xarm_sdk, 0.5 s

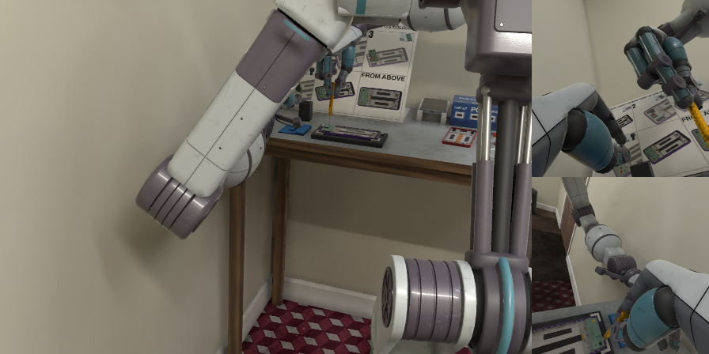R 638 251 937, -13 2 -99, -60 79 10, 0, tips 22 46 153, 25 67 155, 9 56 78. L 706 349 906, 88 -31 -36, -41 -10 -91, 0, tips 22 -45 154, 25 -71 155, 9 -55 93. Base. Camera -818 214 1254, 92 13 -37, 15 -99 3
right.set_servo_cartesian([637.5, 250.8, 936.6, 174.2, -5.2, -142.3])
right.set_gripper_position(0)
right.move_thumb(22.4, 46.2, 152.9)
right.move_index(24.7, 67.2, 155.2)
right.move_middle(8.9, 56.0, 78.4)
left.set_servo_cartesian([706.0, 348.6, 906.5, -111.6, -12.6, -104.7])
left.set_gripper_position(0)
left.move_thumb(22.0, -45.3, 153.7)
left.move_index(24.6, -70.9, 155.0)
left.move_middle(8.6, -54.5, 92.6)
base.move(0.0, 0.0, 0.0)

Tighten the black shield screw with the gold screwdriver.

right.set_servo_cartesian([637.9, 249.4, 934.7, 173.9, -5.1, -156.5])
right.set_gripper_position(2)
right.move_thumb(25.9, 64.4, 146.8)
right.move_index(27.9, 49.4, 148.1)
right.move_middle(8.8, 56.0, 78.7)
left.set_servo_cartesian([706.1, 348.6, 906.1, -111.6, -12.6, -104.7])
left.set_gripper_position(4)
left.move_thumb(21.8, -45.4, 153.7)
left.move_index(24.4, -70.8, 155.6)
left.move_middle(8.6, -55.1, 92.7)
base.move(0.0, 0.1, 0.0)
